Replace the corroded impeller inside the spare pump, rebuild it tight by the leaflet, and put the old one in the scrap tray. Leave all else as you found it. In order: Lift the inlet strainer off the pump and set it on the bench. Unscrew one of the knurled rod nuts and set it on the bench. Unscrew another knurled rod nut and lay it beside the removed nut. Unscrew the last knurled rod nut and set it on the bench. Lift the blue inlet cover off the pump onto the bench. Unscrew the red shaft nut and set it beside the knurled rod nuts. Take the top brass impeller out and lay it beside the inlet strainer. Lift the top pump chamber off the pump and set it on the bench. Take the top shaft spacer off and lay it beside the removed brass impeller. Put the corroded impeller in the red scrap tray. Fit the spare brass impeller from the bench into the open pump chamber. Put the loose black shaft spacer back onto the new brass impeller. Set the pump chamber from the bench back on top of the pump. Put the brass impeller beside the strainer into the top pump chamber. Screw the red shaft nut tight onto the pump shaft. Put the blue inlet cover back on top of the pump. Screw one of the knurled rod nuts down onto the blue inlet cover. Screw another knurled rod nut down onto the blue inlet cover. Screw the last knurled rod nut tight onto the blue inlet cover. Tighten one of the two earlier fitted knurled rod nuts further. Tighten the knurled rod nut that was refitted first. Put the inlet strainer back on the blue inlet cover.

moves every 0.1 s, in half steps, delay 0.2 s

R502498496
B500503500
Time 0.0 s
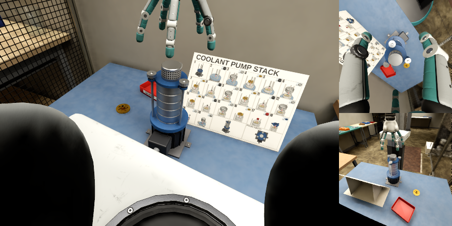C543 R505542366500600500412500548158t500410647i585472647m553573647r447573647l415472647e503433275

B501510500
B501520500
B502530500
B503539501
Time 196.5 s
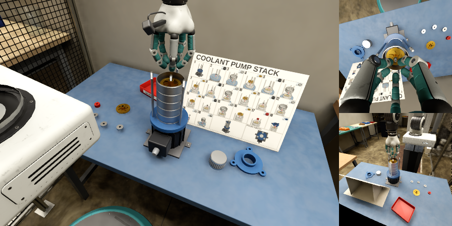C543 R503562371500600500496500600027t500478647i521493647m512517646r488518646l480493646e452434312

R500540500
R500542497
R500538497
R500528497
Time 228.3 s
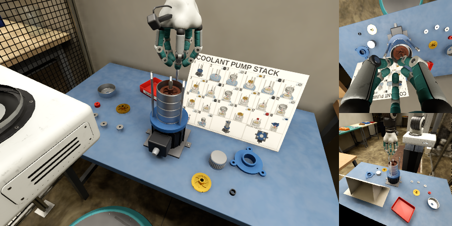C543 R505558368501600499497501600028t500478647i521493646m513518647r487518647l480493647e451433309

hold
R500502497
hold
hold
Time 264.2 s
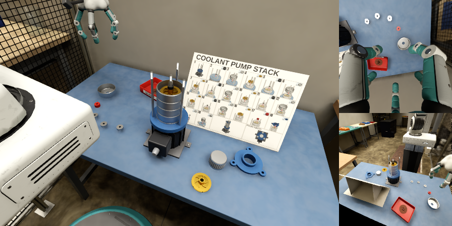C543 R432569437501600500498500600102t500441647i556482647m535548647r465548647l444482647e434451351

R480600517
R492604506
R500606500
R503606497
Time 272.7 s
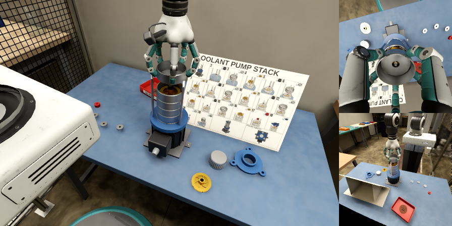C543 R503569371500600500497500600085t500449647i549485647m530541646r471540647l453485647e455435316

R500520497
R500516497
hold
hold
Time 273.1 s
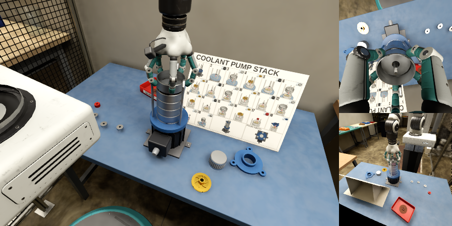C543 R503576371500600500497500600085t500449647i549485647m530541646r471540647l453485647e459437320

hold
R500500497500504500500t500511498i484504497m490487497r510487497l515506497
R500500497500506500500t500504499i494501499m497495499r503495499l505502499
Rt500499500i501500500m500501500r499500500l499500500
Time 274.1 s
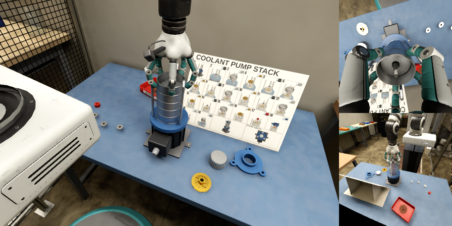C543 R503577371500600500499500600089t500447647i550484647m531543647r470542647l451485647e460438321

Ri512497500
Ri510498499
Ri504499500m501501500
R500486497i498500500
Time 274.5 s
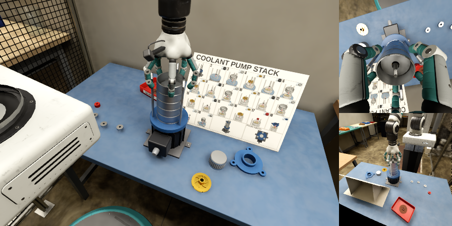C543 R503577371500600500500500600106t500439647i560480647m536549647r465549647l442481647e459438321

R500472497t500502500i498500500m499499500r501499500l502500500
R501450496t500506500i495502500m497496500r503496500l505502500
R502434494t500509500i493502500m495493500r505493500l508503500
R512430476t500510500i490503500m493491500r506491500l510503500
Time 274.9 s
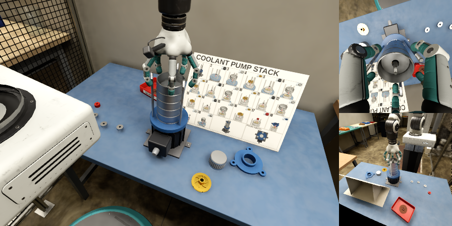C543 R503575371500600500500500600108t500438647i562480647m537550647r464550647l441481647e458437319

R526438454t500511500i489504500m493491500r507490500l511503500
R542464430t500511500i489504500m493491500r507490500l511504500
R550492414500498500500t500511500i489504500m493490500r507490500l511504500
R554508410t500511500i489503500m493490500r507490500l511504500
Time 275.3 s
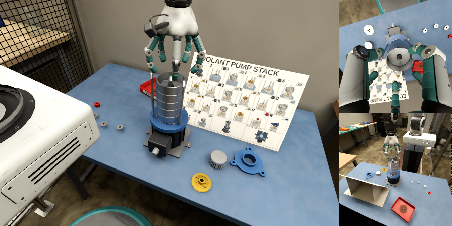C543 R506561366500600500500500600086t500449647i553483646m530542647r470541647l451484647e452433310

R553512408t500511500i489503500m493490500r507490500l512504500
R553516408t500511500i489503500m493490500r507491500l512504500
R552522410t500511500i489504500m493490500r507491500l512504500
R548540417498498499500t500511500i489504500m493490500r507491500l511503500
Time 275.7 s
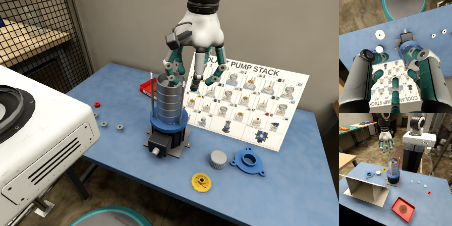C543 R517561348500600501499499600058t500463647i540487647m522531647r478530647l464488647e452432305

R543558426t500505500i488504500m496495500r503495500l505501500
R534576442t500504500i493502500m497496500r503496500l505501500
R525590458498498499500t500504498i495501498m496495497r504494497l506502497
R514600478t500502500i498500500m499498500r501498500l502501500
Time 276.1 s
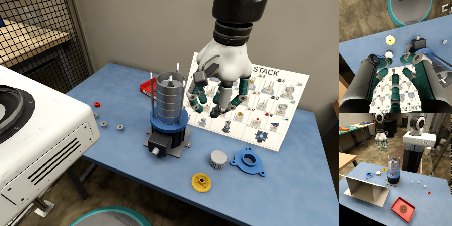C543 R528569330500600501498499600033t500476647i527491647m515520647r485520647l476492647e461434303

R506604490i499501500m499499500r501499500l501501500
R500606497t500505498i492503497m496494497r504494497l507502497
R498606499t500499500i498501500m500501500r500501500l500500501
R497604500500498500500l499499501
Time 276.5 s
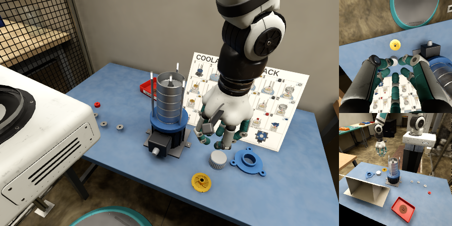C543 R532590324499600501497499600027t500478646i523492646m513517646r487517647l479493646e479442307

R497602500
R497596500t500499501
R498584499l499500500
R498560499
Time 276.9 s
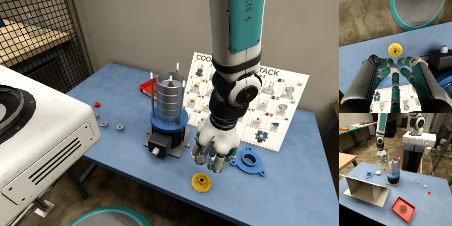C543 R531613324499600500496500600027t500478646i520493646m512517646r488517646l480493647e496456312

R498536499
R497516500
hold
hold
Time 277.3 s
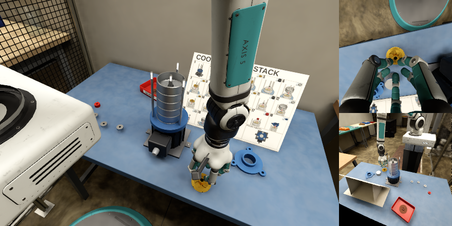C543 R532627324499600500496500600028t500478647i521493646m513518646r487518646l479493647e505467315

hold
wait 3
R497496500
hold
hold
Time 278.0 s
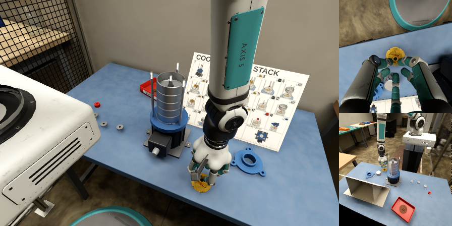C543 R531628324499600500496500600028t500478647i521493646m513518646r487518646l479493647e505467315

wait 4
R497506497500498497500
R497516497
R498530499
R500540497500498500500
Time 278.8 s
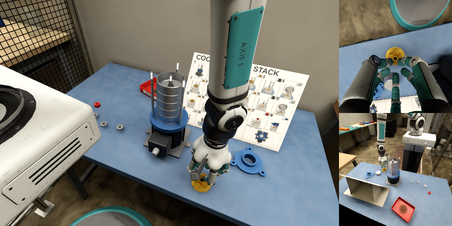C543 R531628324500600500496500600028t500478647i521493646m513518646r487518646l479493647e505468316

R497542497
R498538499
R498528499
R498516499t500502500i499500500m500499500r500499500l502501500
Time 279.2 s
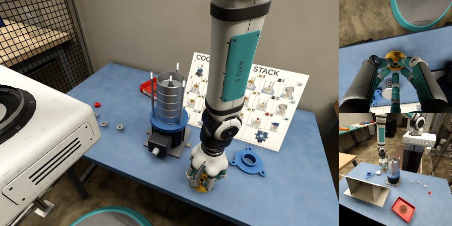C543 R531635324500600500495500600028t500478647i521493646m513518646r487518646l479493647e509474317

R498508499t500506500i496501500m498496500r502496500l505502500
R498504499
R498502499t500506500i496502500m497496500r503496500l505502500
Rt500505500i496502500m497496500r503496500l505502500
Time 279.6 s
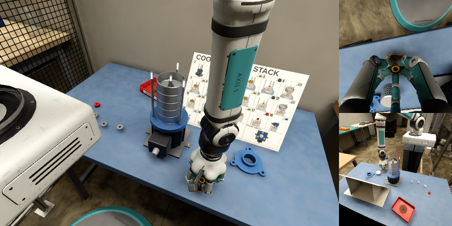C543 R531641324500600500495500600027t500479647i520493646m513518646r487517646l480493647e511479318

Rt500505500i496502500m497496500r503496500l505501500
Rt500500499i495501500m500500499r503496500l506501500
Rt500504497i496501497m497495497r503496497l505501497
Rt500510494i488504492m492489492r508490492l512504492
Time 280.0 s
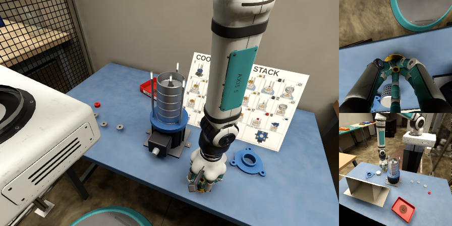C543 R531641324500600500495500600016t500485647i516495647m510514647r490513647l485496647e511479318

Rt500516492i481506487m487483488r511485488l518507487
Rt500516491i480507486m487482486r512484487l520507486
R497498500i480507487m487482487
R497488500m488482487l519506487
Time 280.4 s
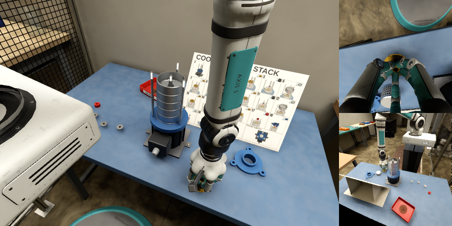C543 R531641324500600500495500600013t500487646i514495646m510513646r492511646l488496646e511479318

R498472499
R498444499
R498418499
R497404497
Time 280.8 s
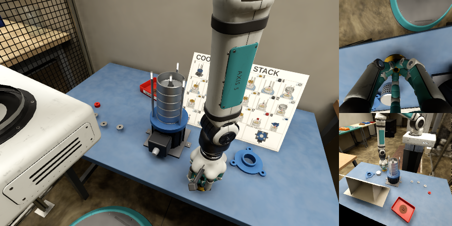C543 R531639324500600500495500600012t500487646i514495646m509513646r492511646l488496646e510477317

R498398499
R498394499
R497392500
R498394499
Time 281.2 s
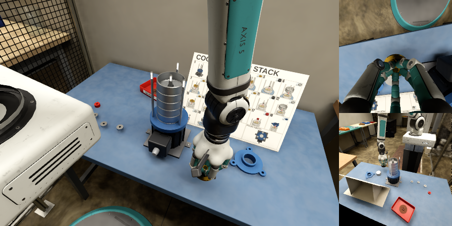C543 R531619324501600500495500600012t500487646i514495646m509513646r492511646l488496646e500460314

R498394499
R497394500
R496396505
R492398512
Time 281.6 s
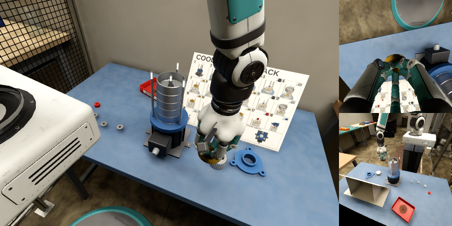C543 R531596324501600500495500600012t500487646i514495646m509513646r492511646l488496646e483445309

R485400524
R474410539499502502500i481507488m489481487r513485488
R466422555
R458440570
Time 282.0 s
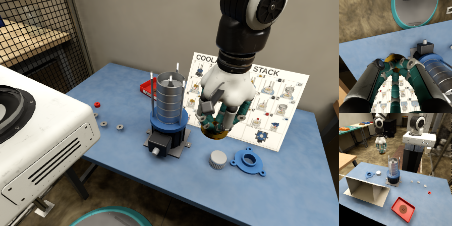C543 R530577326501600500495500600012t500487646i514495646m509513646r492511646l488496646e465435304

R453456579
R448472585
R445482588
R447488589i481508487r512484487l518506488
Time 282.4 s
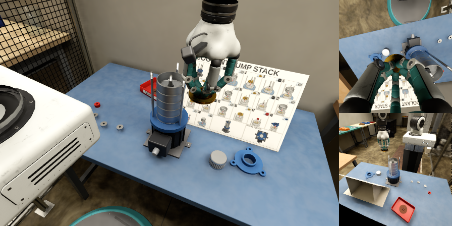C543 R522561339501600499496501600012t500487646i514495646m510513646r492511646l488496646e452432303

R448490587
R451496582
R458504570
R475514544
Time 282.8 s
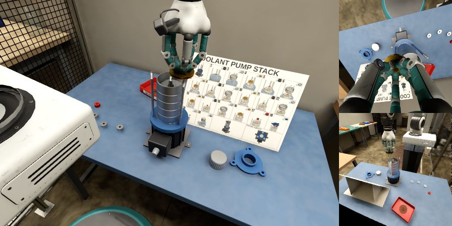C543 R509557360501600499496501600012t500487646i514495646m510513646r492511646l488496646e449432306

R490522518
R497516503
hold
hold
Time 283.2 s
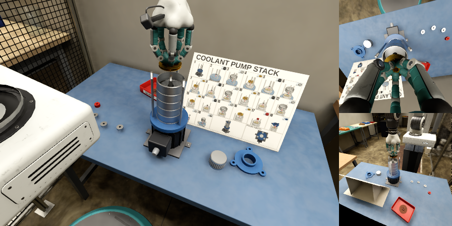C543 R502559371501600499496501600012t500487646i514495646m510513646r492511646l488496646e451433311

hold
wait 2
R503498497
hold
hold
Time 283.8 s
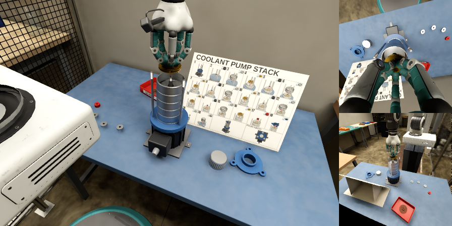C543 R502561371500600500496500600012t500487646i514495646m510513646r492511646l488496646e451433312

Rt501514492i481509487m488481487
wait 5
R503510497501502498500
R507522495
R504534495
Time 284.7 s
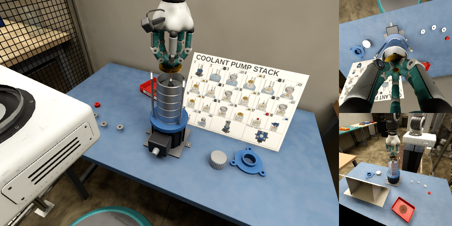C543 R503561371500600500496500600012t500487646i514496646m510513646r492511646l488496646e451433312

R503540497t501514492r513485488l517506489
R501538498
R500530497
R500524497
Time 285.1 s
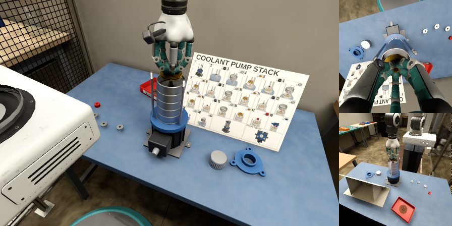C543 R503568371501600500497500600012t500487646i514496646m510513646r492511646l488496646e455435315

R500520497
R500516497
R500514497
R500508497
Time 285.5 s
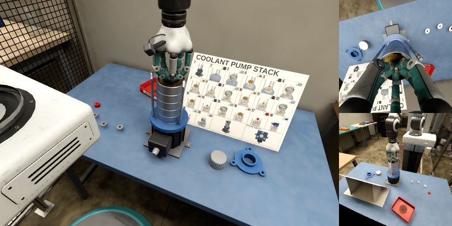C543 R503574371501600500497500600012t500488646i514496646m510513646r492512646l488497646e458436319

R500502497
Rt501514492i480509486m487481486
Rt501514492
R500500497500502500500t501510494i485507490m490485490r510488491l513504492
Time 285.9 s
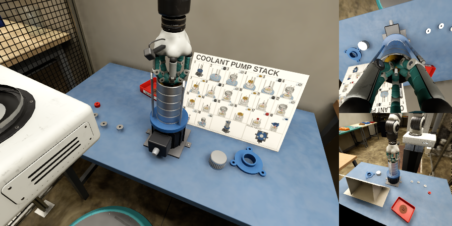C543 R503576371501600500497500600012t500488646i514496646m510513646r492512646l488497646e459437320

R500500497500504500500t500503498i495503497m497495497r503496497l504501497
R500500497500506500500t500499500i501500500m501500500r500501500l499500500
hold
Rt500499500m501501500r500501500
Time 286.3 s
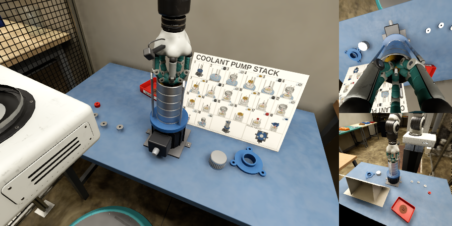C543 R503576371501600500498500600014t500487646i515496646m510514646r491512646l487496646e459437320

Ri501500500l499500500
Rt500497500i503499500m502502500r498502500l497499500
Rt500491500i507498500m504506500r495506500l492497500
Rt500486500i512496500m507510500r492510500l490496500
Rt500485500i514495500m508512500r491512500l490496500
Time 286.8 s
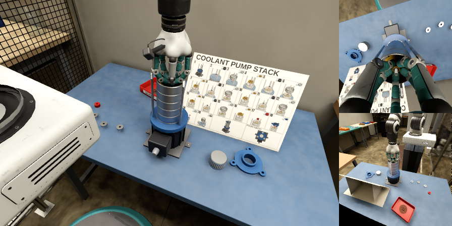C543 R503576371501600500500500600018t500484646i517495646m512515646r490514646l485496646e459437320

Ri513495500m507511500l492497501
R498492499t500499500i511496501m506509501r494507501l493497501
R498480499t500501501i504499502m502503502r498502502l496499501
R498454499t500503501i501500502m500499502r501499501l501500501
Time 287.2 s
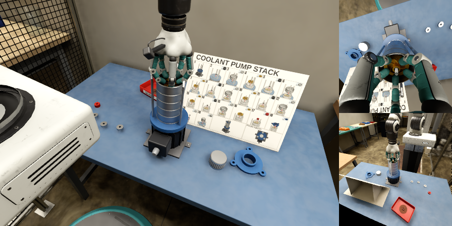C543 R504575371501600500500500600040t500471645i526491644m517523644r484522645l477493645e459437320

R497428500t500504500i494502501m496494500
R474428512i496501500m497496500r503496500
R444446528t500502500i496501500m497496500
R421472543t500502499i497501499m498498499r502497499l505502498
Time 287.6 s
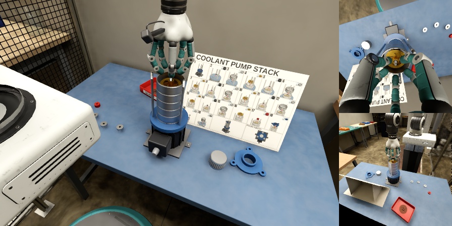C543 R503564371501600500500500600039t500474646i528491646m517523646r483523646l476492647e454434314

R410492549t500508497i489504495m493491495r506491495l512504494
R406502551t500500501i499500500m499499500r501499500l499500500
R406504551t500501500i498501500m499498500r501499500l501500500
R406504551t500496502i503499503m502503503r498504503l494498503
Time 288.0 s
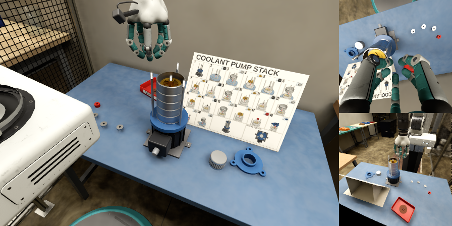C543 R485559381501600500500500600026t500479645i521493644m513517644r488517644l483494644e446432311

R406504551
R406506551
R407506549502498501500
R407504549
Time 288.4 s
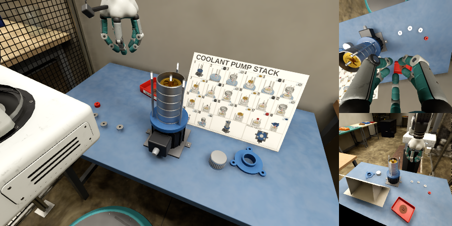C543 R464560392502600500500500600032t500476647i523493647m514520647r486519647l478493646e443433316

R407506549
R409512551502500504500l499500500
R409520551
R414534547
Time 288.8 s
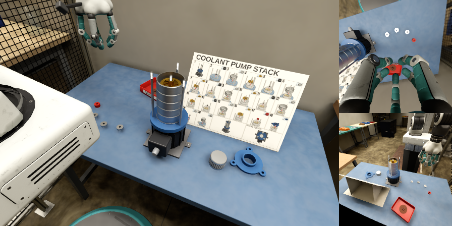C543 R444562404502600500499500600033t500476647i523493647m514520647r486520647l477493646e438435323

R420550544502498501500
R433568538
R447582528
R463594518
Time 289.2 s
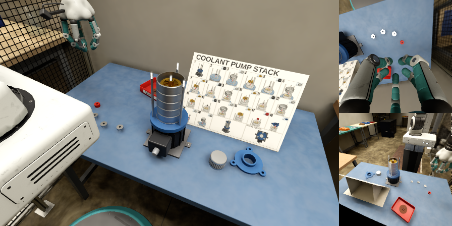C543 R425571414501600500498500600033t500475647i523493647m514520647r486520647l477492646e433441335

R478602510
R492606503
R500608500
R501608498
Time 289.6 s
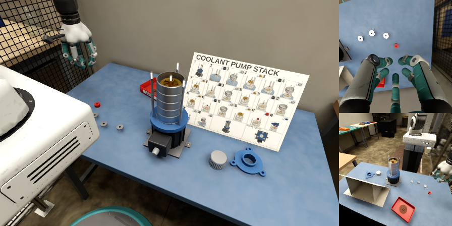C543 R418592418501600500498500600033t500475647i523493647m514520647r486520647l477492646e428451350

R503606497
R503600497502498501500
R503592497
R503568497
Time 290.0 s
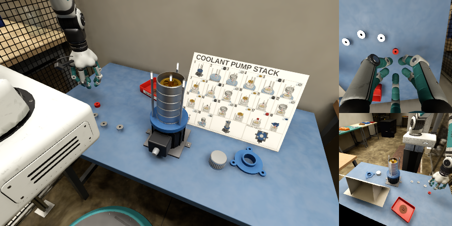C543 R418616419500600500498500600033t500475647i523493647m514520647r486520647l477492646e426465363

R501542496
R501518496
hold
R501498498
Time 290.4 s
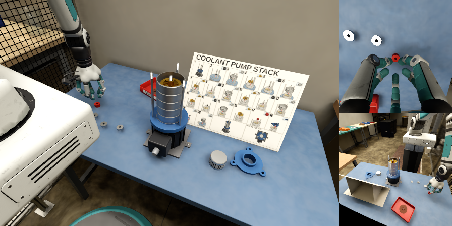C543 R418629419500600500497500600033t500475647i523493647m514520647r486520647l477492646e425476371

hold
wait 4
R500512497
R500528497
R498542499
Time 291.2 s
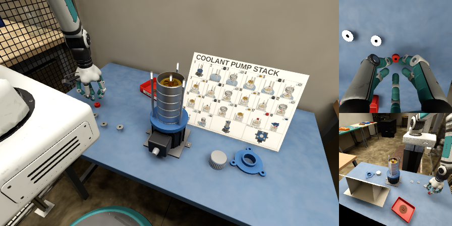C543 R418630419500600500497500600033t500475647i523493647m514520647r486520647l477492646e425477371

R500550500
R500544497
R501528496501498498500t500502500i498501500m499498500r501498500l501500500
R501514498t500505500i495502500m497496500r503495500l504501500
